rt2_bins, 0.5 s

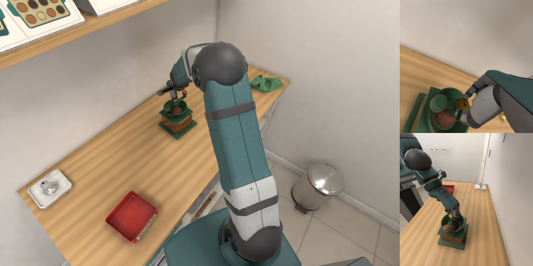R 700 1 179, 0 0 -100, 100 -2 0, 11, tips 15 28 123, 16 65 125, 6 44 71. Camera 10 145 803, 58 -23 -78, -37 -93 0

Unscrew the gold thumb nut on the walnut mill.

0 128 128 128 128 128 128 255 126 132 129 131 126 128 128 128 128
